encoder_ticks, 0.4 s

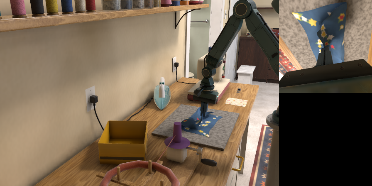R joints 13 34 125 -1 17 80, 375 -82 69, 7 -1 -100, 100 -4 7, 2. Camera 65 1157 608, 45 -83 -32, -88 -47 -3
2193,2433,3470,2042,2242,2958,2

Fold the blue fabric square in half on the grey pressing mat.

2211,2420,3590,2028,2064,2939,0
